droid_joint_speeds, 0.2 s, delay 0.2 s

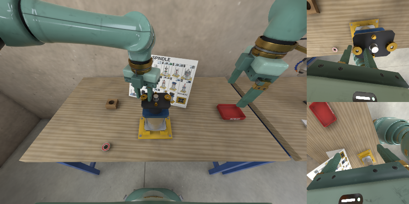R joints 126 60 -96 115 -114 124 -62, 420 -277 318, 0 0 -100, -97 26 0, 110. L joints 124 18 -105 100 141 -95 86, 451 37 259, 0 0 -100, -33 -94 0, 37. Torso joints 292. Base. Head 0 48. Camera 163 0 546, 67 0 -74, 0 -100 0

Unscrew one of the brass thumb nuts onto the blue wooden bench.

[0.00, 0.00, 0.00, 0.00, 0.00, 0.00, 0.00, 0.00, -0.36, 0.04, 0.43, -0.01, -0.05, -0.49, -1.75, 0.67, 0.000, 0.000, 0.000, 0.00, 0.00, 0.00]
